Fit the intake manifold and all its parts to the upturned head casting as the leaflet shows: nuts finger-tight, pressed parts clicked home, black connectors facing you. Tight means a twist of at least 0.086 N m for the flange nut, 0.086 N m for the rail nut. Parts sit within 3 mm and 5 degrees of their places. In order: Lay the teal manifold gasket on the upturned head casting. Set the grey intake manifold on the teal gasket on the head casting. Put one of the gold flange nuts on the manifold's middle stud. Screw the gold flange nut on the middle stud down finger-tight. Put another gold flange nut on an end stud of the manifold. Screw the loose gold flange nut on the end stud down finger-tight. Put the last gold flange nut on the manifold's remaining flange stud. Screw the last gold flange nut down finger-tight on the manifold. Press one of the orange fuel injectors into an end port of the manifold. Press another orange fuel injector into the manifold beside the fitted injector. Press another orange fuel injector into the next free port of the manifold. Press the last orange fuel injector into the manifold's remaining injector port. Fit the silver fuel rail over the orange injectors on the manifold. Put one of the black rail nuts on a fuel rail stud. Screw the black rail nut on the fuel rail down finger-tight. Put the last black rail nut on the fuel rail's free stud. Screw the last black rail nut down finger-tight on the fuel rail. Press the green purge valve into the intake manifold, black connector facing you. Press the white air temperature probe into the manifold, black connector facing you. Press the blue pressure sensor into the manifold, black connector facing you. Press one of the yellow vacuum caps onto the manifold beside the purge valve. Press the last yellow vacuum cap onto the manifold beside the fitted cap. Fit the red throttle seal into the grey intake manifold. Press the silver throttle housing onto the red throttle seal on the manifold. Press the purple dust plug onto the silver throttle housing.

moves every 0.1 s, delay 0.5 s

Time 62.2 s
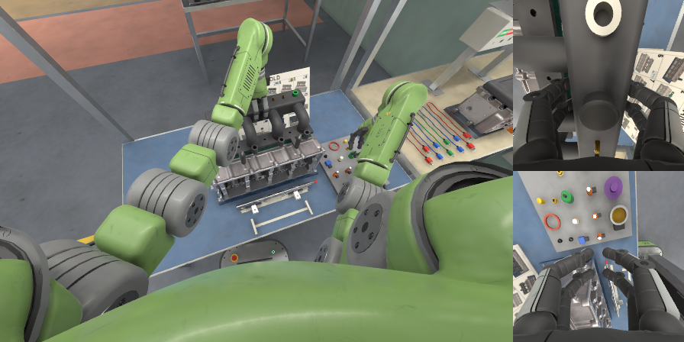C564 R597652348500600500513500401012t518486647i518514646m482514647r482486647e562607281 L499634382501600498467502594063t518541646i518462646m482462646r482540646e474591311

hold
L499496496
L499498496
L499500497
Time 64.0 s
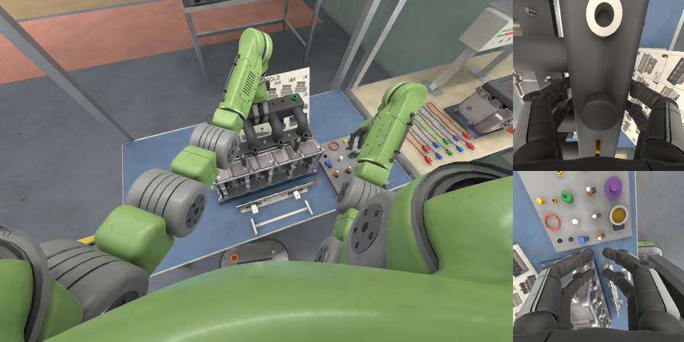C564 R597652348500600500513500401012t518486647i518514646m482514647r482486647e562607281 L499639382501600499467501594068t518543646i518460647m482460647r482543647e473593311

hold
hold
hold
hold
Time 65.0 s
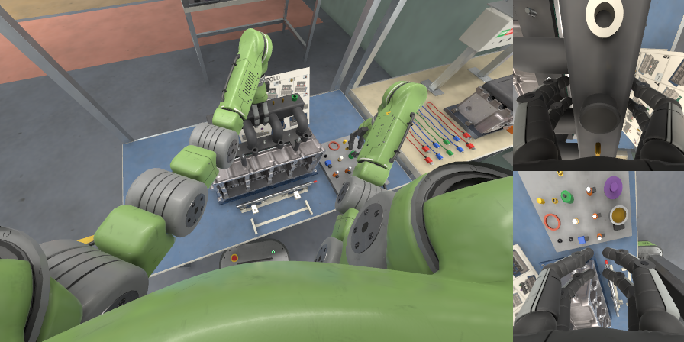C564 R597652348500600500513500401012t518486647i518514646m482514647r482486647e562607281 L499639382501600498467502594084t518550646i518450647m482450647r482550647e473593311

L498487498
L494476496
L487470494501500500500
L480474492
L476481491501500500500
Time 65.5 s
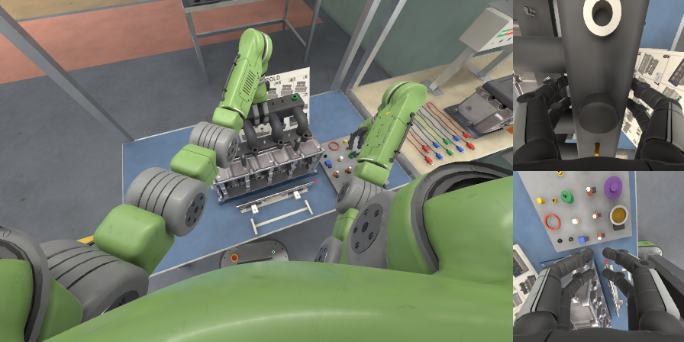C564 R597652348500600500513500401012t518486647i518514646m482514647r482486647e562607281 L499640382501600498467502594084t518550646i518450647m482450647r482550647e473593311

L473486490501500501500
L467489487502500501500
L456493482502500501500
L447497478502500501500
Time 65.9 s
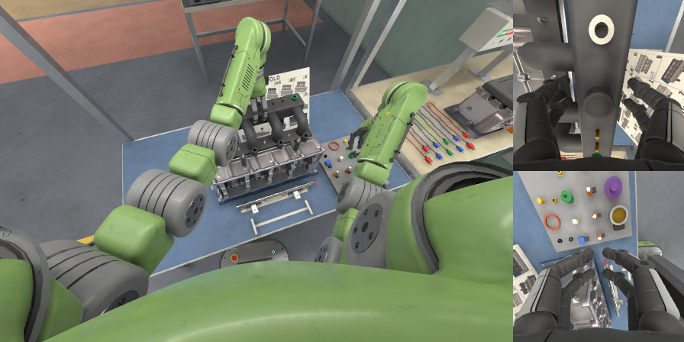C564 R597652348500600500513500401012t518486647i518514646m482514647r482486647e562607281 L496630381502600500467501595084t518550646i518450647m482450647r482550647e471592311

L441500475502500501500
L438502472502500501500
L439504471501500501500
L441508470501500501500
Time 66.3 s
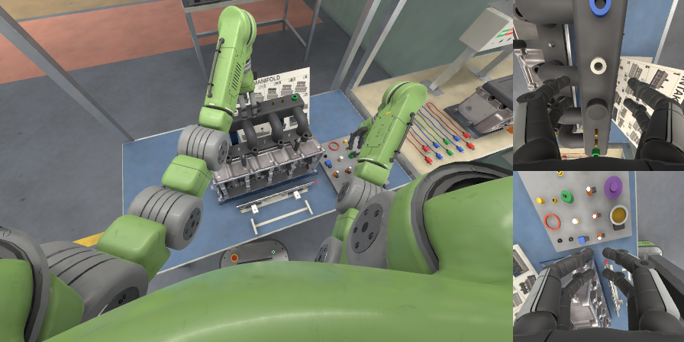C564 R597652348500600500513500401012t518486647i518514646m482514647r482486647e562607281 L486625378501600502467498594084t518550646i518450647m482450647r482550647e467592308

L442513470
L444517469500500501500
L446521468
L447524467500500501500
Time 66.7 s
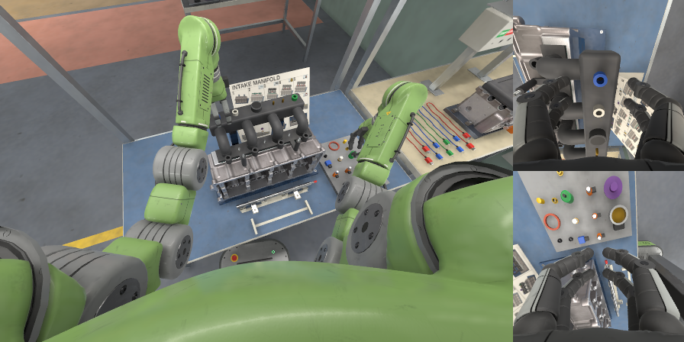C564 R598652348500600500513500401012t518486647i518514646m482514647r482486647e562607282 L463625369500600507467494594084t518550646i518450647m482450647r482550647e455595295

L447525466
L449525465
L450524464
L451524463
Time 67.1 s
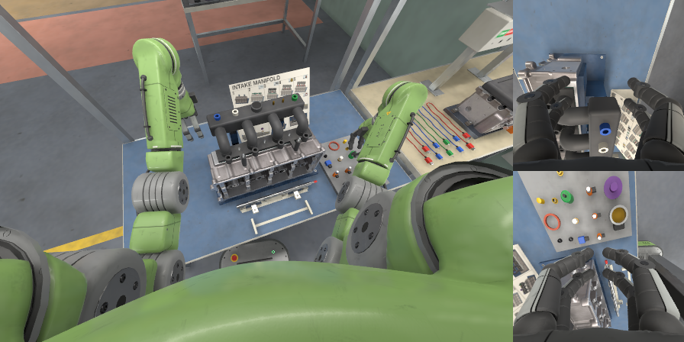C564 R598652348500600500513500401012t518486647i518514646m482514647r482486647e562607282 L439629357500600509467491594084t518550646i518450647m482450647r482550647e445601282

L453524462498500501500
L454524461
L454524460498500500500
L455524458498500500500
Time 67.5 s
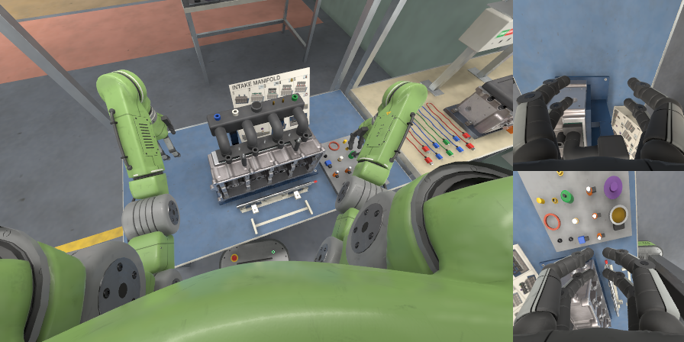C564 R598652348500600500513500401012t518486647i518514646m482514647r482486647e563607282 L418639343500600510467491594084t518550646i518450647m482450647r482550647e438609270

L456523457498500500500
L457524456497500501500
L457524455497500501500
L459523455497500500500
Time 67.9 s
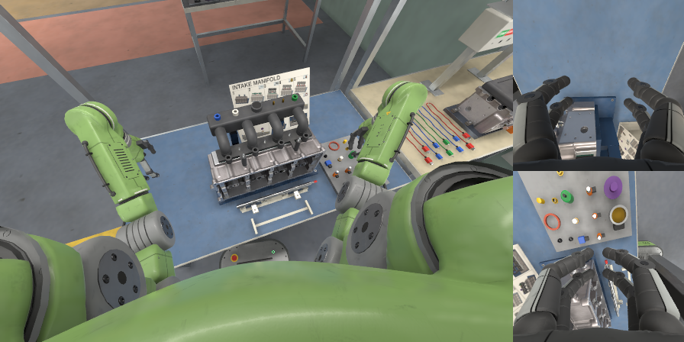C564 R598652348500600500513500401012t518486647i518514646m482514647r482486647e563607282 L398650328499600508467492594084t518550646i518450647m482450647r482550647e435615261

L463521458497500500500
L468518463497500501500
L478512473497500501500
L487507482
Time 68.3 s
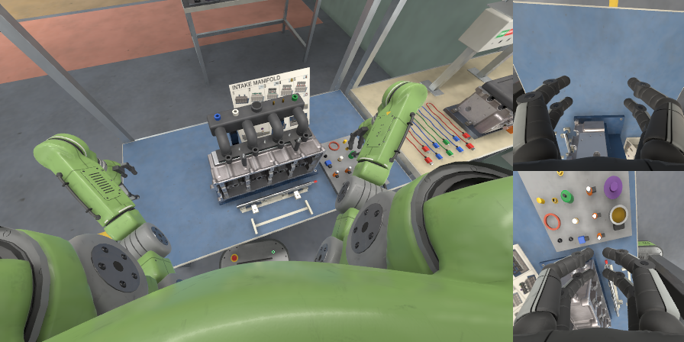C564 R598651348500600500513500401012t518486647i518514646m482514647r482486647e563607282 L379660310500600506467495594084t518550646i518450647m482450647r482550647e431619255

L494503492
hold
hold
hold
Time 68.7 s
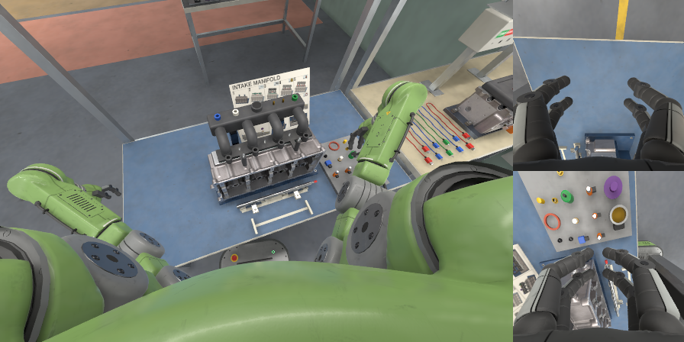C564 R598651348500600500513500401012t518486647i518514646m482514647r482486647e563607282 L364669293501600502468498595084t518550646i518450647m482450647r482550647e427621251

hold
hold
L501500500
hold
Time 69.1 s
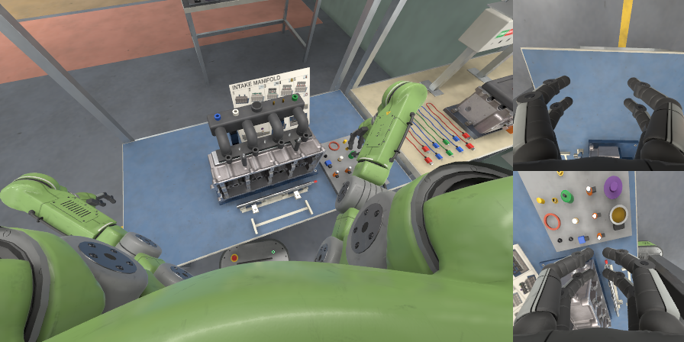C564 R598651348500600500513500401012t518486647i518514646m482514647r482486647e563607282 L360671288501600500468500595084t518550646i518450647m482450647r482550647e426622251

hold
hold
L501499499 B500499500
B500493500
B500483500
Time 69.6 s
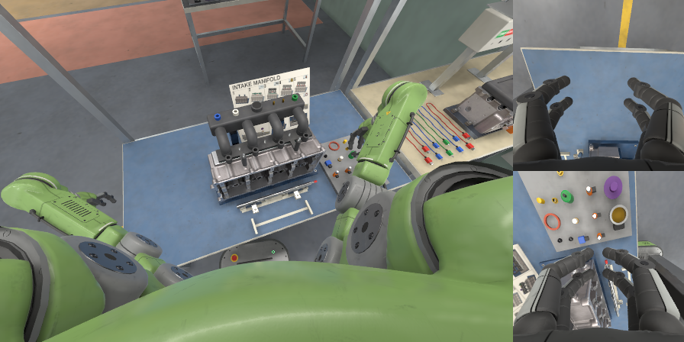C564 R598651348500600500513500401012t518486647i518514646m482514647r482486647e563607282 L360671289500600500468500595084t518550646i518450647m482450647r482550647e426622251

B499473500
B499463500
B499454500
B499447500
B499442500
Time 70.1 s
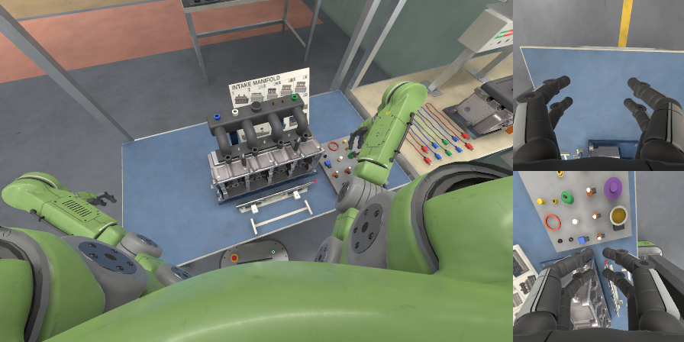C564 R598651348500600500513500401012t518486647i518514646m482514647r482486647e563607282 L361672289501600500468500595084t518550646i518450647m482450647r482550647e427622251

B499438500
B499436500
B499436500
B499438500
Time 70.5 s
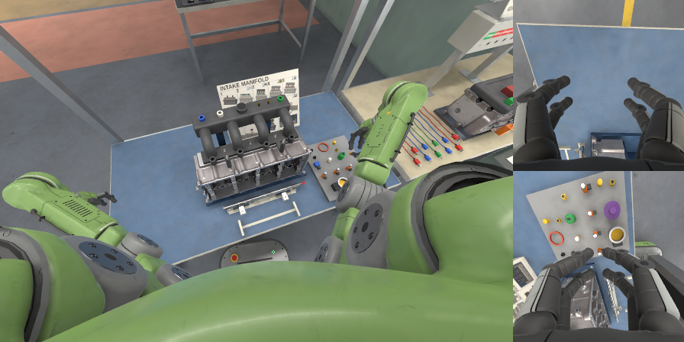C564 R599651348500600500513500401012t518486647i518514646m482514647r482486647e561607282 L361671289501600500468500595084t518550646i518450647m482450647r482550647e424622250

B499440500
B498446500
B499453500
L498501499 B499462500
